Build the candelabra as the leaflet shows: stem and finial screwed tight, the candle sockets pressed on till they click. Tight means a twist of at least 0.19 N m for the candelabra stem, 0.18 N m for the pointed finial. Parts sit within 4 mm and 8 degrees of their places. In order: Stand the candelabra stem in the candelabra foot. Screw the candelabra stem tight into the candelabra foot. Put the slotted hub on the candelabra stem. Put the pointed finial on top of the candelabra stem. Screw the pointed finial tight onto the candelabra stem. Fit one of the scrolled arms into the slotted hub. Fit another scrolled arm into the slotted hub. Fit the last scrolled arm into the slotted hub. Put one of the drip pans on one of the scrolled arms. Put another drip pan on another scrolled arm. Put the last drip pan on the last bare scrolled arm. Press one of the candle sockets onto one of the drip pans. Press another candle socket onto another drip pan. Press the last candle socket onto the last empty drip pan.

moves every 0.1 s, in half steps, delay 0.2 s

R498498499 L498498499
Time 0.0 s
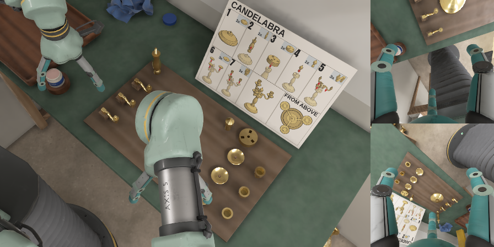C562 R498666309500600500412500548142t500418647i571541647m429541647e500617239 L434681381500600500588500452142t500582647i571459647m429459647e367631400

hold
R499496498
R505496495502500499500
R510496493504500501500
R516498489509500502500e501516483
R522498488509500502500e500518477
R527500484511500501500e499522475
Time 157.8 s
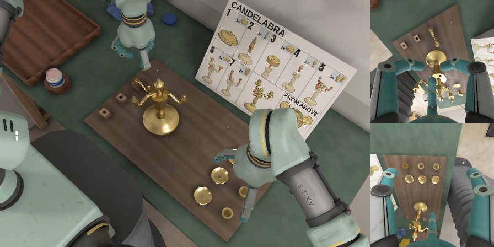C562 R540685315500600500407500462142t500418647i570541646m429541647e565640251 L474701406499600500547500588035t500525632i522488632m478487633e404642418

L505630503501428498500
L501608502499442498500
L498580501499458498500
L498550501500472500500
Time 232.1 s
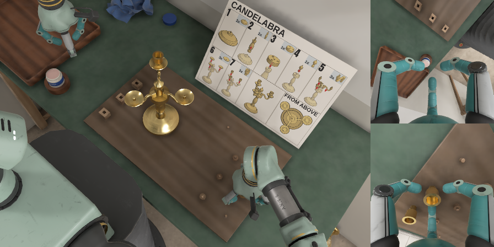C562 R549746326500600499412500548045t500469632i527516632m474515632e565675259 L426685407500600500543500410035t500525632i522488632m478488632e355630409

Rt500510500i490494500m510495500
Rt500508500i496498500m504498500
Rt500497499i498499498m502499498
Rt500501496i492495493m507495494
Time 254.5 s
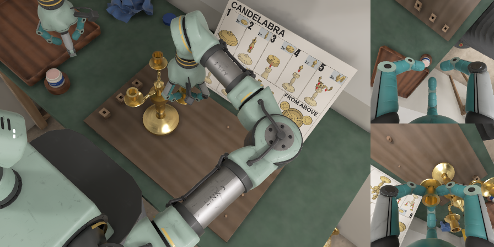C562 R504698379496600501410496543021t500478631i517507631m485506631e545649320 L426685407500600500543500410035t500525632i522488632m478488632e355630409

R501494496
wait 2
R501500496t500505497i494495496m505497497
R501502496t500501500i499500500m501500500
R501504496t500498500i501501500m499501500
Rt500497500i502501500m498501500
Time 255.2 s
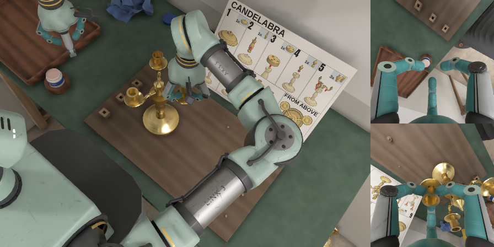C562 R504698379496600501410496543022t500478632i517507632m484506632e545649320 L426685407500600500543500410035t500525632i522488632m478488632e355630409

R499502496t500496500i503501500m497502500
R499498498t500493500i508505500m491506500
R499480498t500493500i509506500m490507500
R501460496t500496501m493506501
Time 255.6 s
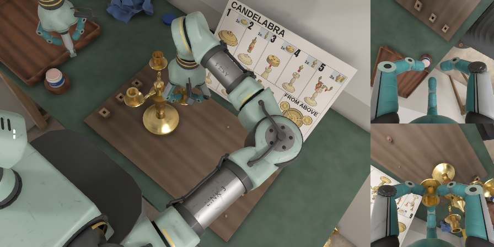C562 R504698379496600501410496543029t500474632i519509632m482508632e545650320 L426685407500600500543500410035t500525632i522488632m478488632e355630409

R502444491i503503501
R508440483
R523448456m499501500
R540458427500498500500i500501500
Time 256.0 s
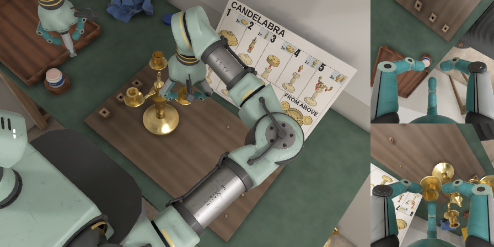C562 R504692378496600501410496543045t500468633i527514632m474515632e545644319 L426685407500600500543500410035t500525632i522488632m478488632e355630409

R555470400499496498500
R564480380499492496500
R568488371499492496500e562504387
R567494369499492496500e556506381
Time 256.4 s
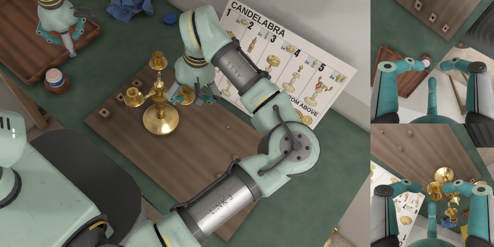C562 R511686366497600501409496542046t500469633i527515633m473515632e553641306 L426685407500600500543500410035t500525632i522488632m478488632e355630409

R568498373498492499500
R569500375498492499500
R569498377498494499500
R568498377497494497500
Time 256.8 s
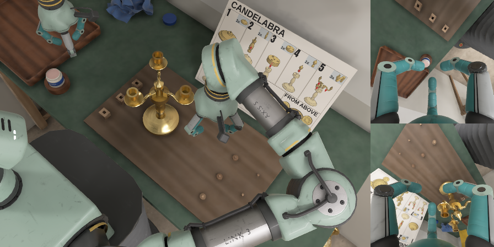C562 R523685345498600501407498537046t500469633i527516633m473515632e563642284 L426685407500600500543500410035t500525632i522488632m478488632e355630409

R561498385
R553498400498496499500
R539500423499496498500
R526500445
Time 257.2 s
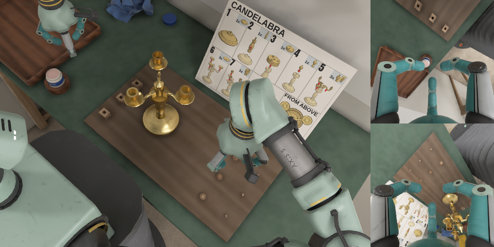C562 R534685324500600500406500534046t500469633i527516633m473515632e566642261 L426685407500600500543500410035t500525632i522488632m478488632e355630409

R514500467
hold
hold
hold
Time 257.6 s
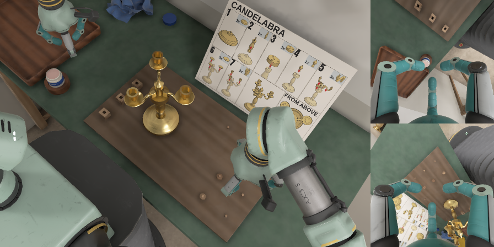C562 R539685315500600500405500532046t500469633i527516633m473515632e566643252 L426685406500600500543500410035t500525632i522488632m478488632e355630409

hold
hold
hold
R498498501
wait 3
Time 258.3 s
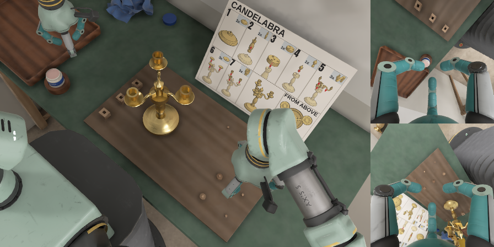C562 R539685315500600500405500533046t500469633i527516633m473515632e566643252 L426685407500600500543500410035t500525632i522488632m478488632e355630409

hold
R491484511
R483474528500502500500
R469470554
R457476576
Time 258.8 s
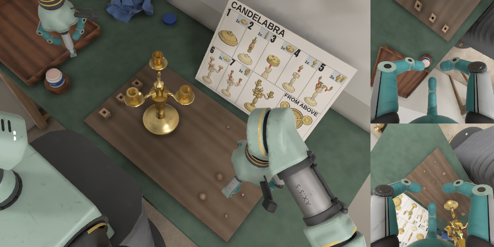C562 R539684316500600500405500533046t500469633i527516633m473515632e566642255 L426685406500600500543500410035t500525632i522488632m478488632e355630409

R444484599500504500500
R436492613500508500500
R431498623500510500500
R429502624500508500500
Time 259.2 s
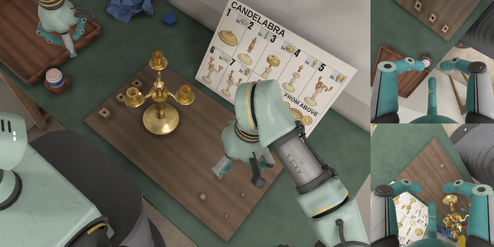C562 R530681333500600500406501535046t500469633i527516633m473515632e564639274 L426685407500600500543500410035t500525632i522488632m478488632e355630409

R428506622502508499500
R429508619502508499500
R431512617502508501500
R434514614502508501500
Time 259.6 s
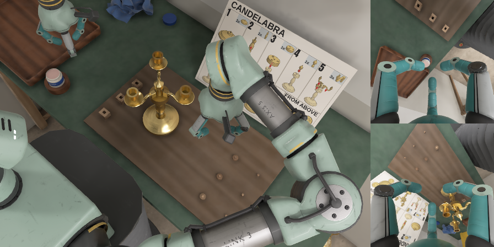C562 R519681352501600499408501539046t500469633i527516633m473515632e557638299 L426685407500600500543500410035t500525632i522488632m478488632e355630409

R441518602
R451522584
R464524558
R479522535
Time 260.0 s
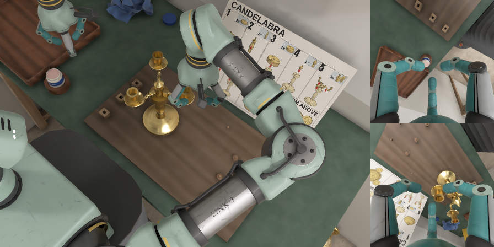C562 R508684371500600499410500543046t500469633i527516633m473515632e546639316 L425685407500600500543500410035t500525632i522488632m478488632e355630409

R490514515502500499500
R497508505
hold
R500500500
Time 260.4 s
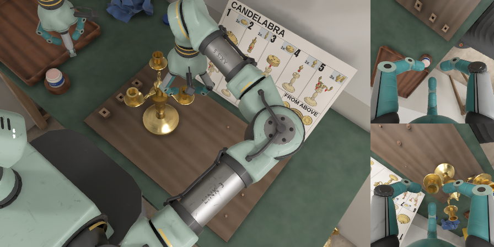C562 R505688378500600500410500543046t500469633i527516633m473515632e543641321 L426685407500600500543500410035t500525632i522488632m478488632e355630409

hold
hold
hold
hold
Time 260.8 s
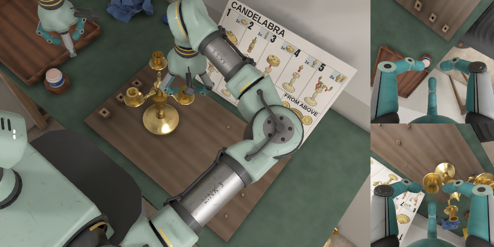C562 R504689379500600500410500543046t500469633i527516633m473515632e543641321 L426685407500600500543500410035t500525632i522488632m478488632e355630409

hold
R501498496
R502498493
hold
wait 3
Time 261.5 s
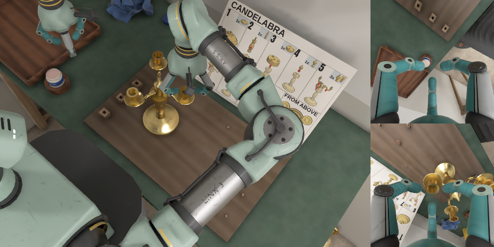C562 R505689378500600500410500543046t500469633i527516633m473515632e543642320 L426685407500600500543500410035t500525632i522488632m478488632e355630409

R499516496
R498534494
R500544494
R501538496
R501526496
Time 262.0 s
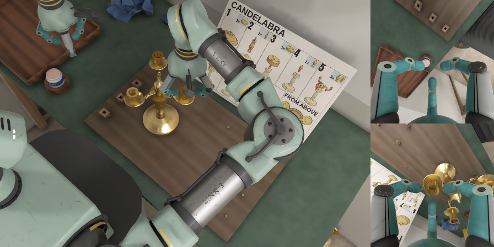C562 R505692378500600500410500543046t500469633i527516633m473515632e544645320 L425685407500600500543500410035t500525632i522488632m478488632e355630409

R501514498
hold
hold
R499500496
